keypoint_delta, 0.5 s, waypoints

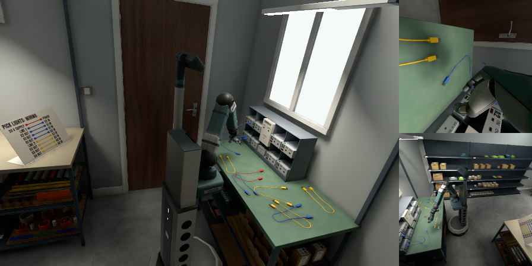R 390 769 1564, 72 68 14, -40 24 88, 21, tips 16 22 124, 15 72 125, 6 44 74. Base. Camera 918, 4 41 91, 100 -10 0

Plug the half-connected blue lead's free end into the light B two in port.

R500507493499500490496504498t500500500i500500500m500499500 B500500500
